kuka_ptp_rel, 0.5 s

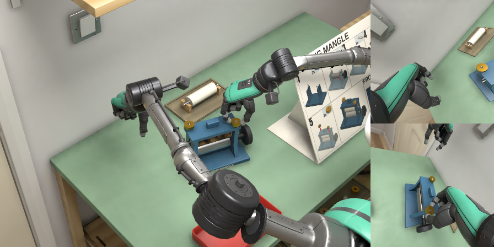R joints 110 27 -82 97 -105 70 -143, 563 39 956, 0 0 -100, 82 58 0, 12, tips 15 28 124, 16 65 125, 6 45 63, -10 42 57, -22 42 51. L joints -36 138 49 71 120 -52 2, 684 276 1012, 0 0 -100, -96 29 0, 32, tips 15 -15 124, 15 -79 125, 6 -44 74, -10 -40 66, -22 -39 60. Torso joints 154. Base. Camera -108 850 1967, 52 -49 -70, -68 -74 1

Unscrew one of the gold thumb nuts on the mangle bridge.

R: GRIP(18.9)
R: SET_thumb({thumb_x -1.0, thumb_y -15.0, thumb_z 2.3})
R: SET_index({index_x -1.5, index_y 11.7, index_z 2.1})
R: SET_ring({ring_x 0.4, ring_y 1.7, ring_z -0.8})
L: GRIP(31.9)
